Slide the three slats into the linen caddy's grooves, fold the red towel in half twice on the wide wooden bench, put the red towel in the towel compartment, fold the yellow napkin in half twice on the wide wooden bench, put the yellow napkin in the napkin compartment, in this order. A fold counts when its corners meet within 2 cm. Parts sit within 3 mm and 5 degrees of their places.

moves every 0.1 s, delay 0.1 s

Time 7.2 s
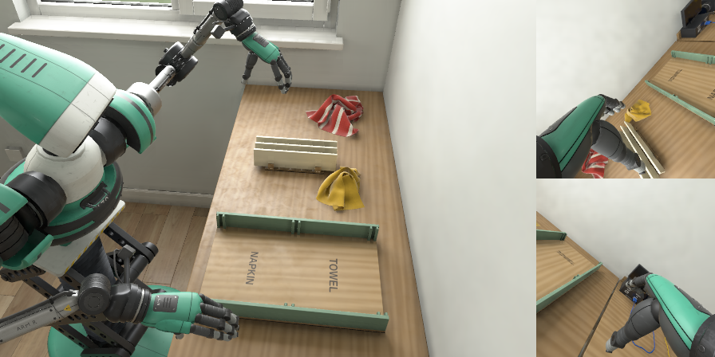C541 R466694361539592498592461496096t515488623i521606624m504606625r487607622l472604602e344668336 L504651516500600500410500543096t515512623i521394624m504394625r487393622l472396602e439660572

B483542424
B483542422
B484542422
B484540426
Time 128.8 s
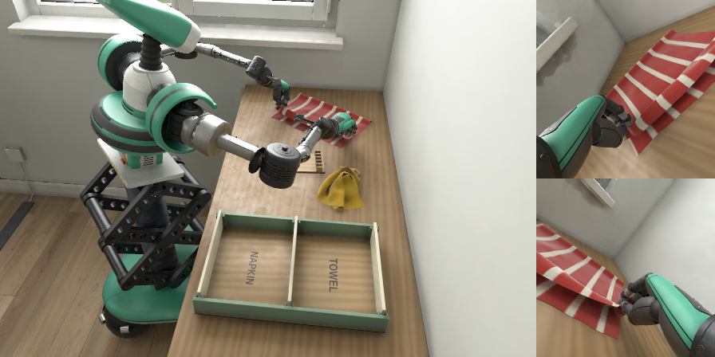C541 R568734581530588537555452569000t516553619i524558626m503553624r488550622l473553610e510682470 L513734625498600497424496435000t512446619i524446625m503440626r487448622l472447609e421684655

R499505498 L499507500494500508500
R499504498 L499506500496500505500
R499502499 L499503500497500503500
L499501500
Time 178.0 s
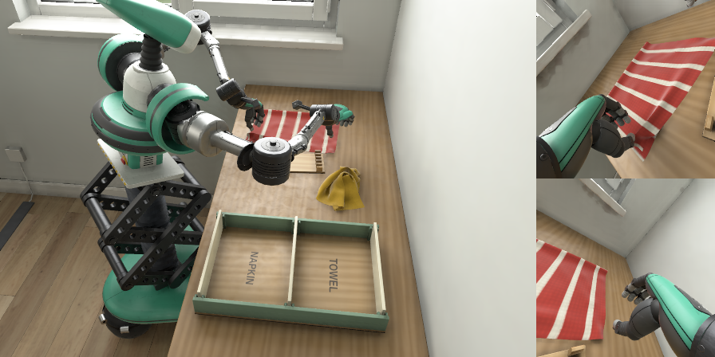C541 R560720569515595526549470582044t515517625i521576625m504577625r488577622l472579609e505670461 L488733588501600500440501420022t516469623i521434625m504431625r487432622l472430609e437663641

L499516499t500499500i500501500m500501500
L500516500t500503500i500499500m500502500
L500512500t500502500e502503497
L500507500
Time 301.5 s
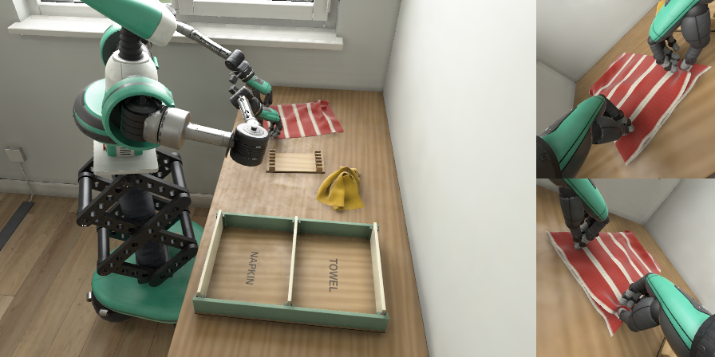C541 R501740590502600502586497552012t515534623i521561625m504561625r488562622l472563609e490681492 L495740632503600500402503519000t513450623i522453625m504451625r487453622l472451610e398666672

R497503498499501500500t501487502i500507500m500506501r500502500l501504500
R496503497499501500500t501482501i500511499m500512500r500507500l501508500
R496503497500501500500t501485501i500502500m500508500r500503500l500504500
R496503497500501500500t500481500i500505500m500512499r500508500l500508500
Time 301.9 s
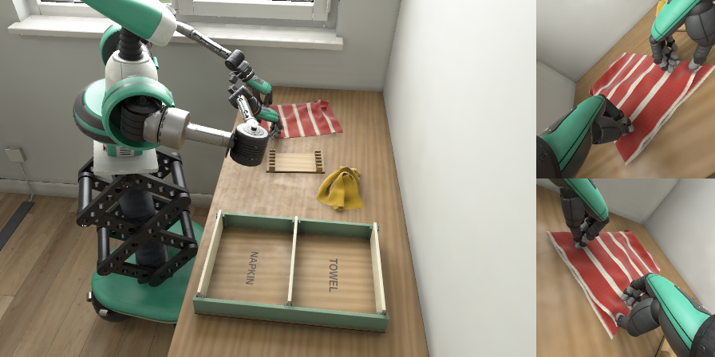C541 R500740589502600502586497551030t516525624i521571625m504570625r488567622l473569610e490681491 L495740632503600500402503519000t513450623i522453625m504451625r487453622l472451610e398666672

R497504498t500484500i500502501m500505500
R498504499500501500500m500500501
R498503499t499489500i500502500m500498501r500503500l500503500 Lt507463478
R498498498t499502500i500498499m500501500r500498500l500498500e501495499 L500495500t506474486i497514493m500507496r500497500l500497500
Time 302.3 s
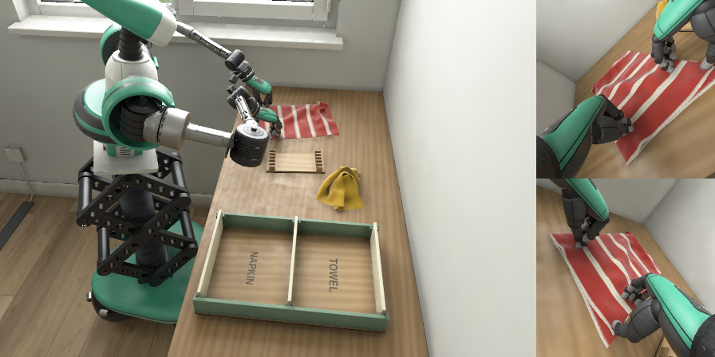C541 R499740589502600502587497549046t516513624i521574626m504575626r487574622l472576610e490682491 L495740632503600499402503519000t513449623i522453625m504451625r487453622l472451610e398666672

R499493499500498498500t499507500i500497499m500502499r500497500l500497500 L501489500500500499500t503491496i499506498m500503499l500498500
R503487501502497496500t499504501i500503500m500501500r500503500l500503500 L501486501499499496500t502510501i499494500m500494500r500492500l500494500
R506485502504497494500t499502500r500505500 L501486501499498493500t502508501i499497500m500499500r500498500l500498500
R507486503505497493500 L501487501499498492500t502511501i499494500m500494500r500494500l500495500
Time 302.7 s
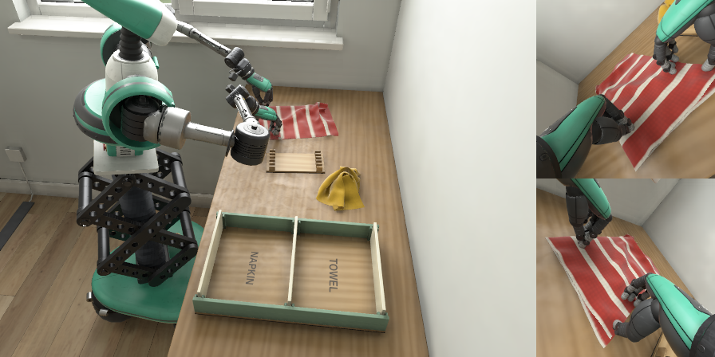C541 R500737589506600504585493551043t515517624i521574625m504577625r487574622l472576610e490679490 L496736632506600499402506517000t513452623i522451625m504450625r487448622l472447609e394665672

R506488504504496493500i500502500m500501500r500503500l500503500 L501489502498499492500t502508502i500496501m500497501r500498500
R505491503503497494500m500501500 L501492502498499493500t502513502i500491501m500491501r500492500l500494500
R503494502503498496500i500501500 L501495502499499494500t502516501i500488500m500491500r500489500l500490500
R501497501t500500501 L501497501t501517500i499484500m500484500r501489500l500486500
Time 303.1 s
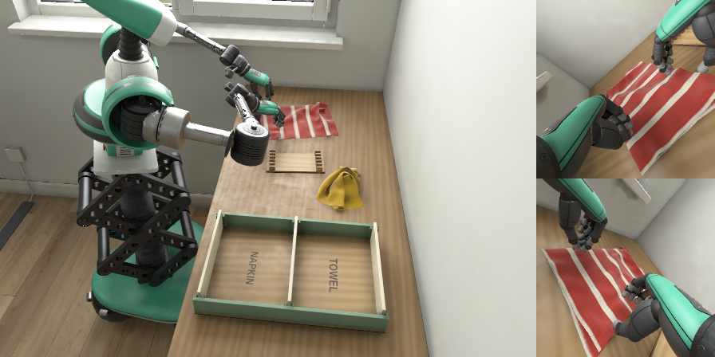C541 R502732591515598511582481555045t515517624i521577625m504578625r487578622l472580610e490678488 L497732633519598497403519515007t515464624i522441625m504442625r487440622l472440609e390666673

Lt500515500i499486500m500486500r500487500l500490500
Lt500509500r500491500l500491500
Ll500494500
hold
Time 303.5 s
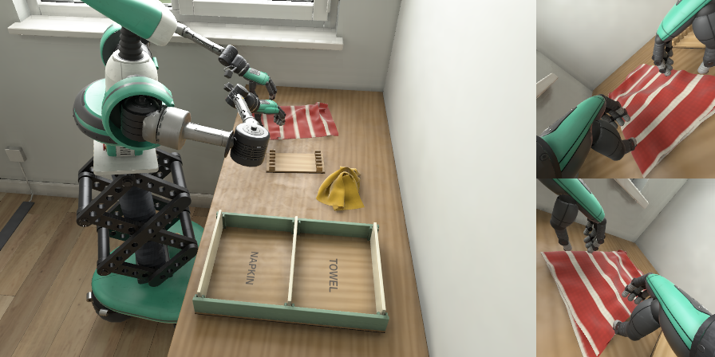C541 R503731591516598511581481555046t515517625i521577625m504578625r487578622l472580610e490678488 L497731633519598497403520515035t515478624i521428625m504428625r487428622l472428610e390666673

B496501499
B484505496
B470510491
B458513488
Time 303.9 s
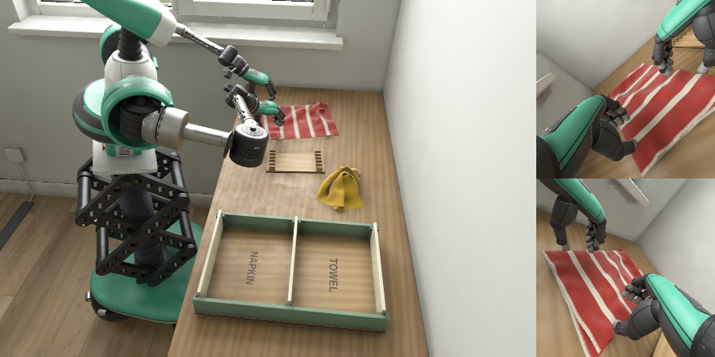C541 R498732590515598511582482554045t515517625i521577625m504578625r487578622l472580610e482678486 L492732632518598497403519516036t515479624i521428625m504428625r487427622l472425610e385666673

B450515486
R497498499500500499500 B448517485
B451516486
R502501501 B459513488
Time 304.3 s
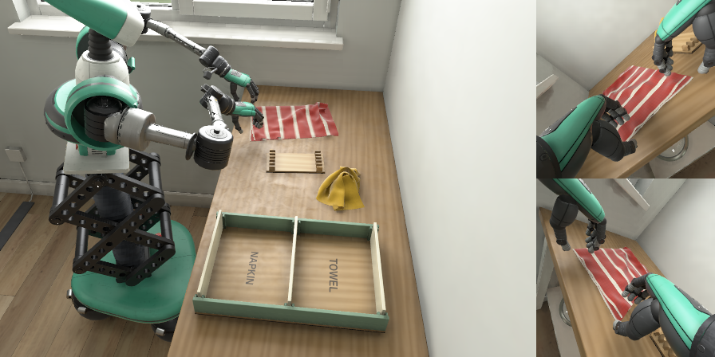C541 R477731586517598510584480551045t515517625i521577625m504578625r487578622l472580610e457678483 L474731628519598496404520520036t515479624i521428625m504428625r487427622l472425610e367665673

L502501500 B471509492
B486505496
hold
hold
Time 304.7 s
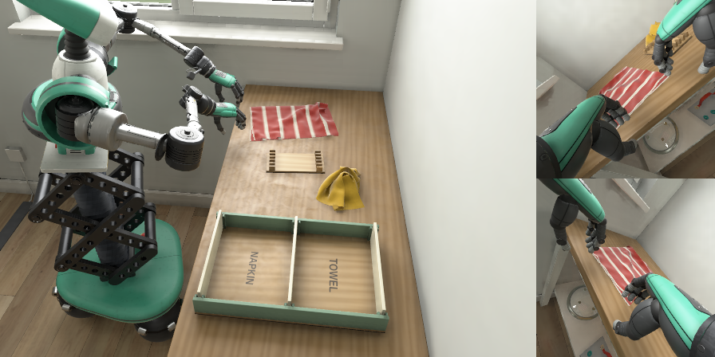C541 R468731584517598510585480549045t515517625i521577625m504578625r487578622l472580610e448678482 L465731626519598496404520522036t515479624i521428625m504428625r487427622l472425610e361666674

hold
hold
hold
hold
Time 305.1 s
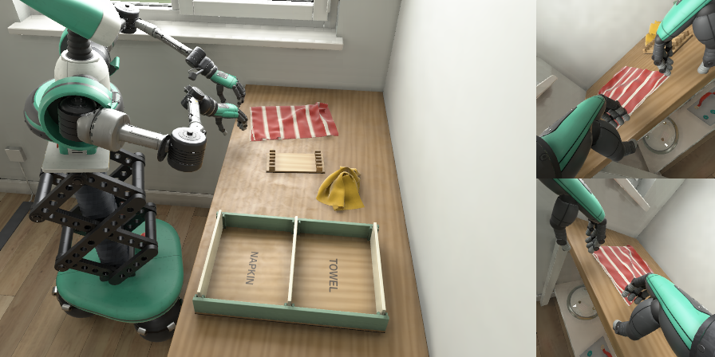C541 R468731584517598510585480549045t515517625i521577625m504578625r487578622l472580610e448678482 L465731626519598496404520522036t515479624i521428625m504428625r487427622l472425610e361666674

hold
hold
hold
R503499500500501500500t500499500i500501500 L502499500500501500500i500501500
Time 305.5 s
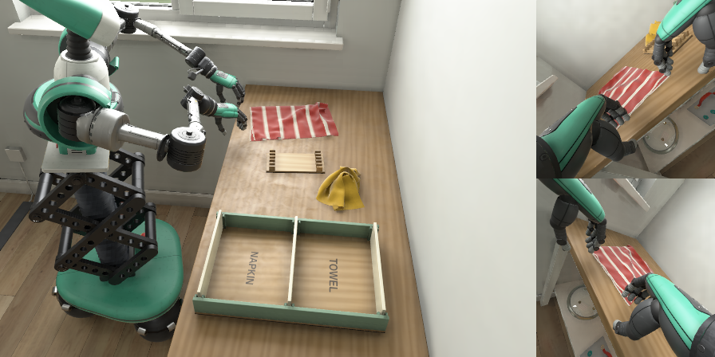C541 R468731584517598510585481549045t515517625i521577625m504578625r487578622l472580610e448678482 L465731626519598496404519522036t515479624i521428625m504428625r487427622l472425610e361666674

R508499500500502501500t500497500i500502500m500502500r500502500l500502500 L505499501500501501500t500498500i500502500m500502500r500502500l500502500
R515500501499503502500i500503500m500503500r500503500l500503500 L511500502501502502500t500495500i500503500m500501500
R522500502499504503500i500502500m500502500r500502500 L517500503501504502500t500498500m500502500l500501500
R528500503499505504500t500495500i500505500m500505500r500505500l500505499 L522500504501506503500t500497500i500502500r500502500l500502500
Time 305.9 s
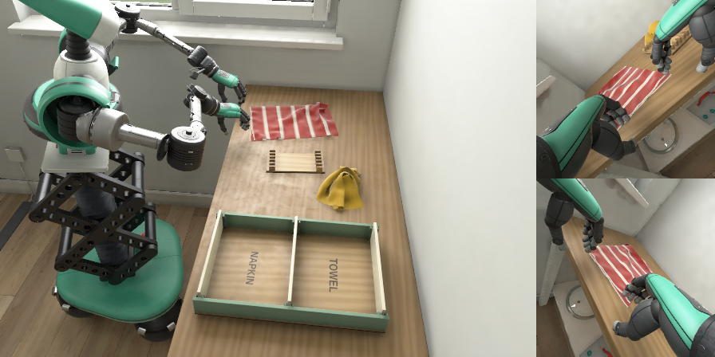C541 R473731585515599508587483546050t515514625i521579625m504580625r487580622l472582610e449678484 L469731627517598496405517525031t515476624i521430625m504429625r487429622l472427610e366665673

R532500503498507504500t500498500i500502500m500502500r500502500l500502499 L524500504501506503500t501490498i500506499m500504499r500504500l500504500
R533500504498507504500t500493500i500507500m500506500r500507500l501504500e503495516 L525499504501506503500t500499500i500501500m500501500
R534500504498507504500t500498500i500502500m500502500r500502500l500502500 L526499504501506503500t501492498i500505499m500503499r500504500l500504500
R534501503498507504500t500493500i500507500m500507500r500507500l501503500 L526499505502506503500t499503501i500501500m500501500r500502500
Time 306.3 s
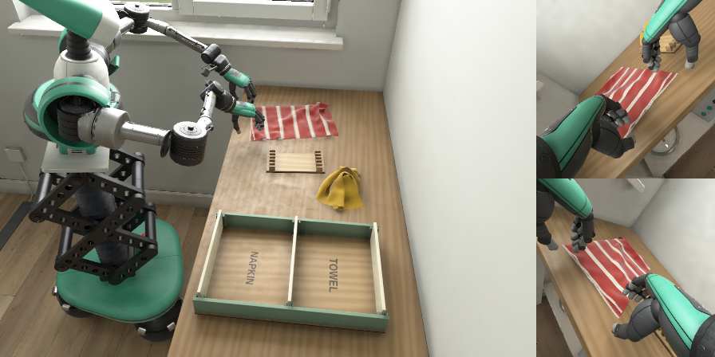C541 R488732586508600504593491537061t515509625i521585625m504585625r487586622l473587609e450677490 L481731629511599496407512535023t516471623i521433625m504432625r487433622l472431610e377664670

R533501503499507504500t500497500i500502500m500503500r500502500l500503500 L526500505502506503500t500499500r500504500l500504500
R532501504499507503500t500492500i500507500m500508500r500507500l500504499 L526500504502506503500t501488497i500506498m500503499e527500487
R529503504499508503500t501497500i500503500m500503500r500503500l500504499 L524501503501505504500t500499501i500503501m500504501r500503500l500503500
R519508504499509502500t501495500i500505500m500505500r500505500l500505498 L518506502501503503500t499500501i500502501
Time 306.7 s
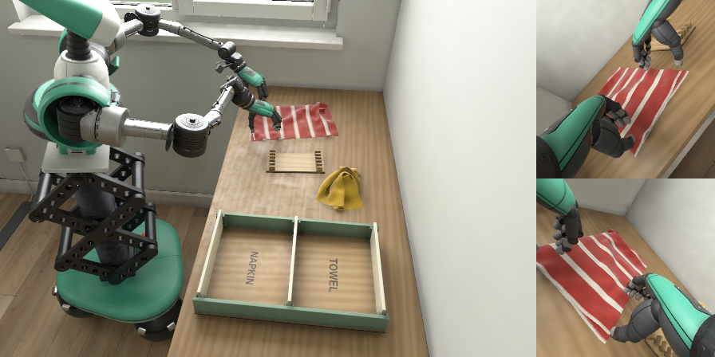C541 R500733588503600501596497528072t514504625i521590625m504591626r487591622l473590609e449677500 L490732631506600497410506542014t516465622i521438624m504434624r487437622l472434610e389665664

R509513504499509501500e497502518 L512512501502502502500t499504502i500500501m500503501r500501500
R502511503500506500500 L506512500502501502500t500495499i500503499m500502499
R500506502500504500500 L502507500t501488497i500506498m500503499l500501500
R499504501 L500503500t500499500i500501500m500501500
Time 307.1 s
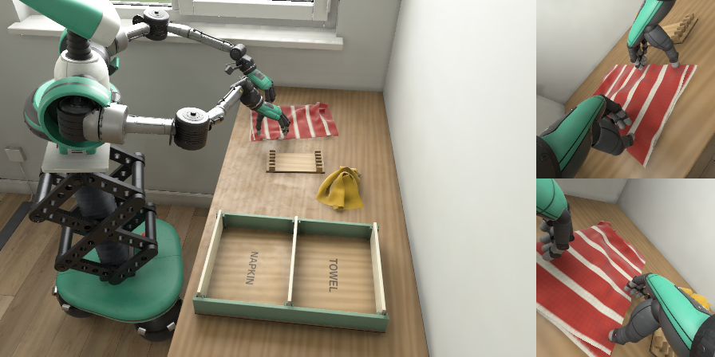C541 R504738589500600500599500517078t515500625i521593625m504594626r487594622l473593608e448678505 L495736631502600499411502545008t516463623i521441624m504438625r487438622l472436610e394667661

Lt499505502i500498501
R500500500 Lt499508502
hold
hold
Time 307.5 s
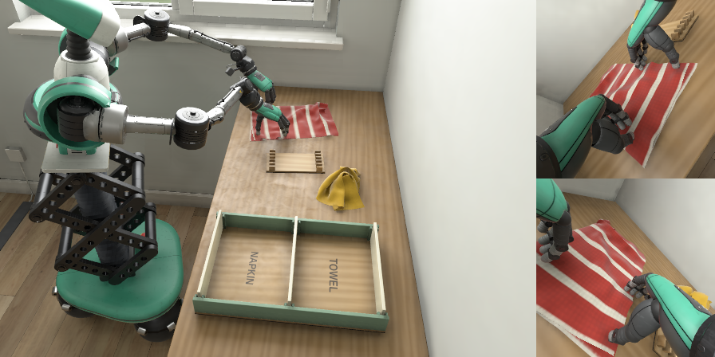C541 R504738590500600500599500516078t515500625i521593625m504594626r487594622l473593608e448678506 L495737632502600499411502545013t515467624i521439625m504438625r487438622l472436610e394667661

R501501500
R501502500t500499500i500501500r500501500
R502504501
R503505501
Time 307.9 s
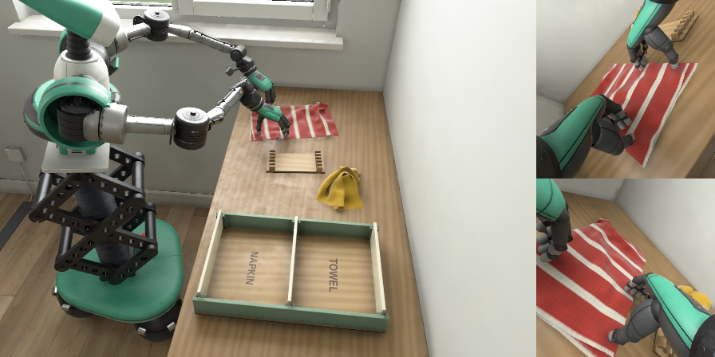C541 R505739590500600500599500516079t515499625i521594625m504594626r487595622l473593608e448679506 L495737632502600499411502545014t515468624i521439625m504438625r487438622l472436610e394667661

R503505500
R502504500
Rt500502500i500498500m500499500r500496500l500498501
Rt500505500i500497500r500494500l500497501
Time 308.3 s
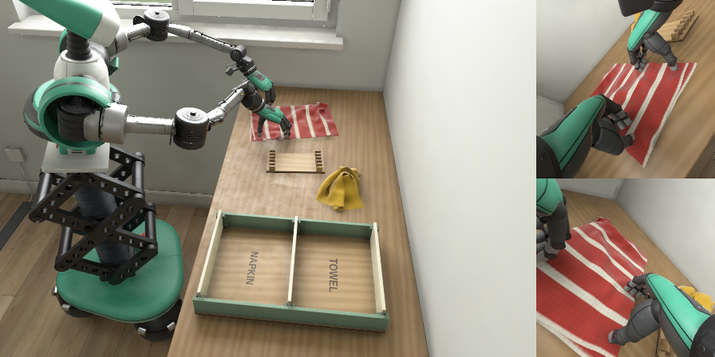C541 R506740590501600500599499516080t515499625i521594625m504593625r487594622l473593608e448679507 L495736632502600499411502545014t515468624i521439625m504438625r487438622l472436610e394667661

R499502500t500503500i500498500r500496500l500499500
Rt500499500i500503500m500503500r500503500l499504498
R498502500t500495500i500506500m500505500r500509500l499508497
R497501500t500497500i500503500m500503500r500506500l500503499
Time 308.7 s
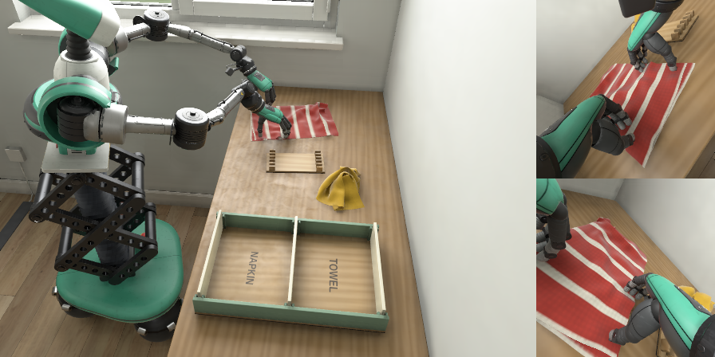C541 R506740590501600500599499516078t515500625i521594625m504594625r487592622l472593607e448679507 L495737632502600499411502545014t515468624i521439625m504438625r487438622l472436610e394667661

R497501500t500493499i500505500m500507500r500507499l500504498
R498501500t500493499m500507500l500503498
Rt500492499m501507500l500504498
R499501499m501505500l500501500
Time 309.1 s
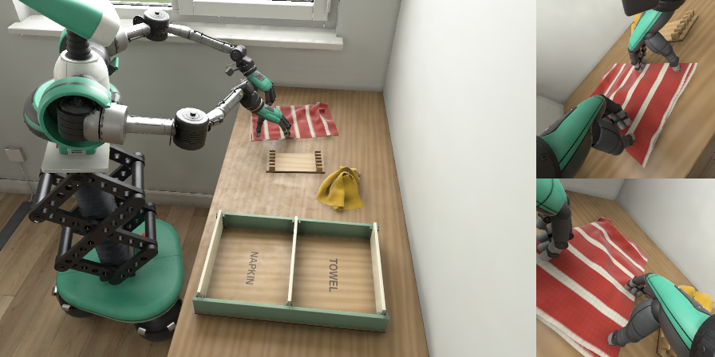C541 R505740590501600500599499516093t515492624i521600625m504600625r487601621l472600604e448679507 L495737632502600499411502545014t515468624i521439625m504438625r487438622l472436610e394667661

Rm501504500l501499501
Rl501500500
Rt500501500l500501500
Rt500504501i500499500m499500500r500496500l500498501 L500502500
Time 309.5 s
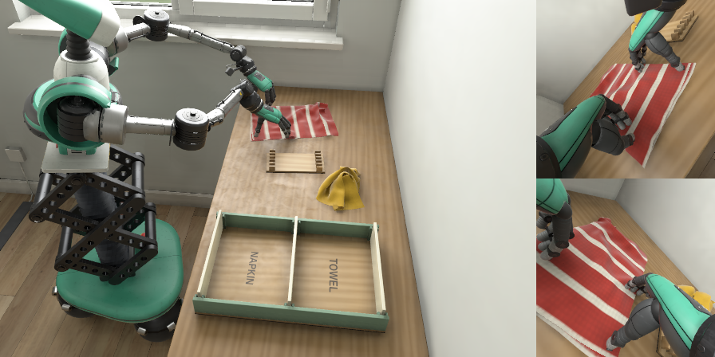C541 R505740590501600500599499516096t515490624i521600625m505602625r487601621l473599605e448679507 L495737632502600499411502545014t515468624i521439625m504438625r487438622l472436610e394667661

Rt500509502i500496501m499497500r500494500l499497502 L500504500
Rt500510503i500495501m500496501 L500507500
Rt500508502 L500508500
Rt500504501i500499500 L500507499
